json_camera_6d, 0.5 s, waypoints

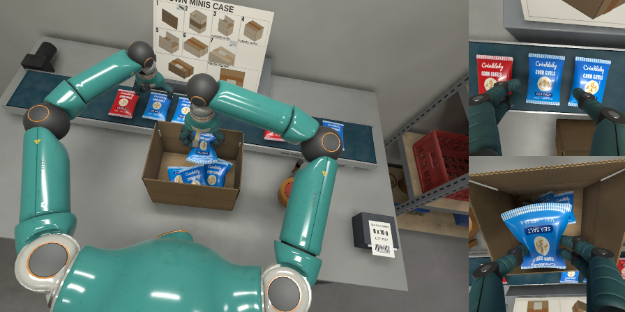R -97 -38 811, -11 46 88, -99 -15 -5, 47, tips 0 -36 146, 12 28 146, -12 27 146. L -284 -223 996, -10 26 96, 99 15 6, 82, tips 0 50 146, 12 -49 146, -12 -49 146. Base. Camera 1745, 11 -46 -88
{"right": {"position": [-0.097, -0.038, 0.811], "rotation": [-0.107, 0.878, -0.467, -0.988, -0.147, -0.051], "gripper": 0.047, "thumb": [0.000, -0.036, 0.146], "index": [0.012, 0.028, 0.146], "middle": [-0.012, 0.027, 0.146]}, "left": {"position": [-0.284, -0.223, 0.996], "rotation": [0.127, -0.953, 0.274, 0.987, 0.149, 0.059], "gripper": 0.082, "thumb": [0.000, 0.050, 0.146], "index": [0.012, -0.049, 0.146], "middle": [-0.012, -0.049, 0.146]}, "base": [0.000, 0.000, 0.000]}

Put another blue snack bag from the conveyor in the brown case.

{"right": {"position": [-0.121, 0.008, 0.886], "rotation": [-0.105, 0.874, -0.475, -0.988, -0.148, -0.053], "gripper": 0.044, "thumb": [0.000, -0.034, 0.145], "index": [0.012, 0.026, 0.146], "middle": [-0.012, 0.026, 0.146]}, "left": {"position": [-0.291, -0.207, 1.037], "rotation": [0.150, -0.949, 0.276, 0.984, 0.170, 0.049], "gripper": 0.100, "thumb": [0.000, 0.059, 0.145], "index": [0.012, -0.058, 0.146], "middle": [-0.012, -0.057, 0.146]}, "base": [0.000, 0.000, 0.000]}
